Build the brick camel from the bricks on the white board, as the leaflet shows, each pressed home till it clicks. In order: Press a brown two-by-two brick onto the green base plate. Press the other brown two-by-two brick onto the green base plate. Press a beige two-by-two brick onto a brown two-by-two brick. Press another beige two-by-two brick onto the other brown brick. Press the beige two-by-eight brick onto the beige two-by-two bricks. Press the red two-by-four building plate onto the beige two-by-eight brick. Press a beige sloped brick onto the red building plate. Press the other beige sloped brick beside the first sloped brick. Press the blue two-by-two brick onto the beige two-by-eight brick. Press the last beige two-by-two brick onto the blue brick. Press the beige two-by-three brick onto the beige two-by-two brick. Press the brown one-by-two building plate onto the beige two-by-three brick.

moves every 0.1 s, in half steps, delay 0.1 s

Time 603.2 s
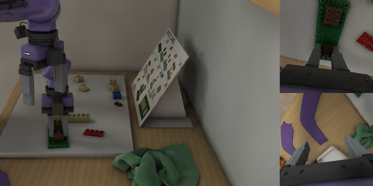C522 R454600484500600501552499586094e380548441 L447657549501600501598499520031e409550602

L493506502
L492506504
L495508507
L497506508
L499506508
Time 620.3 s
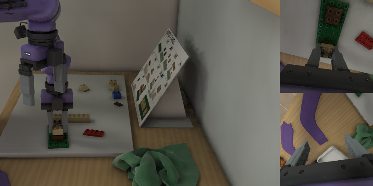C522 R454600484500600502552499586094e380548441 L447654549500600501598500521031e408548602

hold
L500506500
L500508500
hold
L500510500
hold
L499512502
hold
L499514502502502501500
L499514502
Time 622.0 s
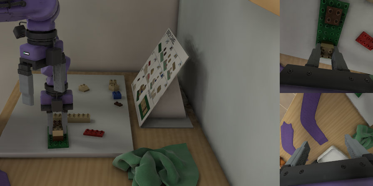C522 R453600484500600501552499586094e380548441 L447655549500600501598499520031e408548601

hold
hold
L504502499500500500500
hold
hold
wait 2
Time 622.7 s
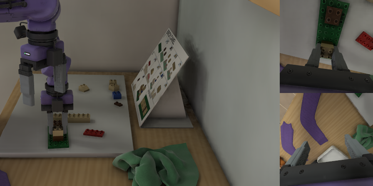C522 R454600484500600501552499586094e380548441 L447655549500600501598500520031e408548601

L500500500500500500500
hold
hold
hold
L500500500500500500519
hold
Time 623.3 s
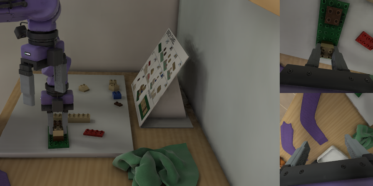C522 R454600484500600501552499586094e380548441 L447655549500600501598500520032e408548601

hold
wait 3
L500494500
L500484500
L502466501
L504448506
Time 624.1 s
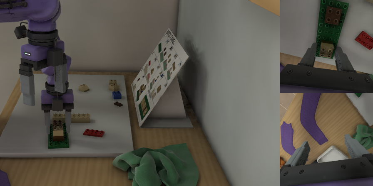C522 R454600484500600501552499586094e380548441 L447654549500600501598500520050e408548601

L509438529
L516438557500502500500
L523454585
L529472604500504500500
L532488613
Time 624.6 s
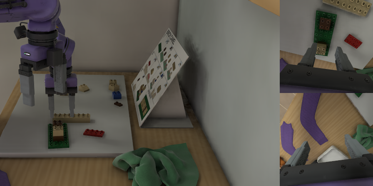C522 R454600484500600502552499586094e380548441 L450643557500600501598499520050e406542609

L533496616500504500500
L533500616
L531502617500504500500
L530502619e496506582
L528502618500504500500
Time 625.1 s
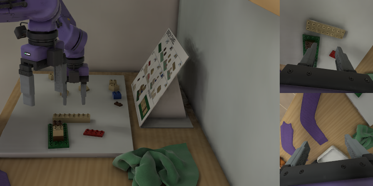C522 R454600484500600502552499586094e380548441 L456643580501600501599499517050e405540624

L530502619
L529504616502504501500
L531504615
L531502615502504501500
L532500618
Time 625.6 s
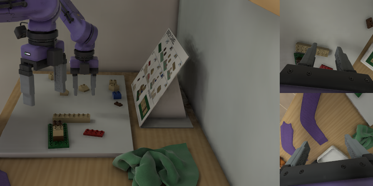C522 R454600484500600502552499586094e380548441 L462643602500600501599500515050e403542639

L532498620500504500500
L532496620e487526566
L532496618500504500500
L531500617
L529504616
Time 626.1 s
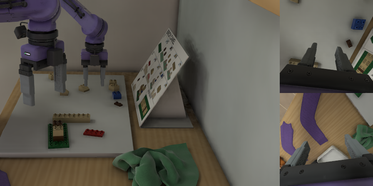C522 R454600484500600502552499586094e380548441 L468642625500600500599500512050e401546652

L529504614501504498500
L531502617
L532500618501504498500
L532498618502504501500
L531498617
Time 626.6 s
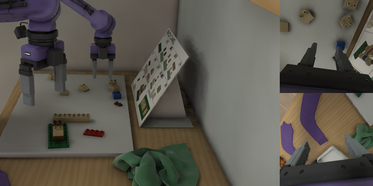C522 R454600484500600502552499586094e380548441 L474643648501600500600499510050e399552660

L531496615500504500500
L533502616
L533510611501504498500
L526524594
L518538568
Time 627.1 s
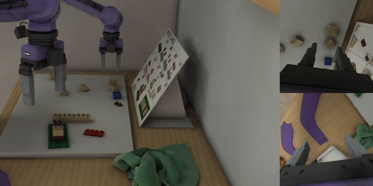C522 R454600484500600502552499586094e380548441 L480643671500600500600500507050e401560664

L511540540
L506534519
hold
L501510503
hold
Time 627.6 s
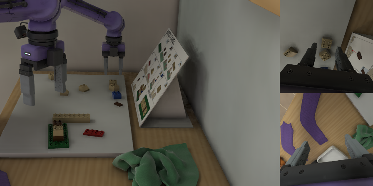C522 R454600484500600501552499586094e380548441 L482650678501600501600499507050e404567665

hold
hold
L500510500
L499518502
L497530501
L497538501
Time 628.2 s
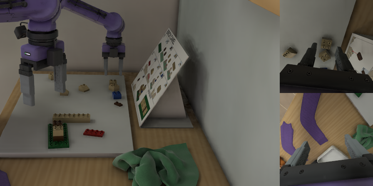C522 R454600484500600501552499586094e380548441 L482651678501600501600499507050e405568665

L498544499e506524502
L500544500
L500536500
L502526501
L500516500
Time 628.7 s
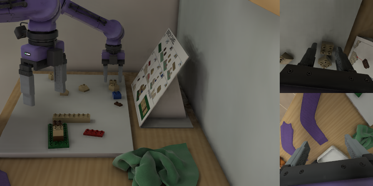C522 R454600484500600501552499586094e380548441 L482659678501600501600499507050e406572665

hold
hold
hold
hold
L500500500500500500460
L500500500500500500460
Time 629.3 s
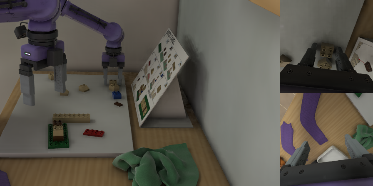C522 R454600484500600501552499586094e380548441 L482661678501600501600499507050e406573665

L500500500500500500460
L500500500500500500490
L500500500500500500490
L500500500500500500490
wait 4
L500492500
L500482500
L500464500
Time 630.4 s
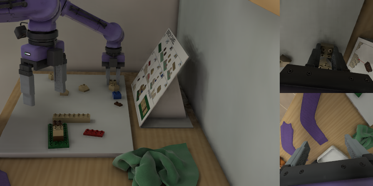C522 R454600484500600501552499586094e380548441 L482661678501600501600499507031e406573665

L499448497
L496426488
L490412473499498502500
L480420448
L470442423499496502500e469438504
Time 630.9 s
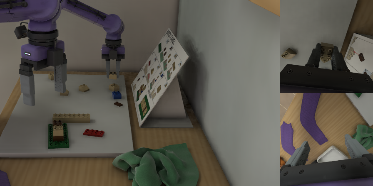C522 R454600484500600501552499586094e380548441 L482650677501600501600499507031e404567665

L464468404
L461486395500496500500
L459494390
L457498387499496502500
L458498385499496502500
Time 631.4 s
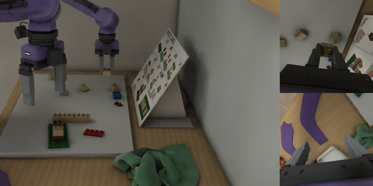C522 R454600484500600501552499586094e380548441 L476643659501600501600499510031e399555664

L458500385
L458500385499496502500e499466468
L460500386
L459500388498496499500
L457500387498496499500
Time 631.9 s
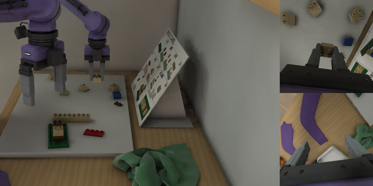C522 R454600484500600501552499586094e380548441 L468643637500600501599499512031e398548658

L455500387
L455500387499496502500
L457502387499496502500
L459500388500496500500
L461500389500496500500e508480441
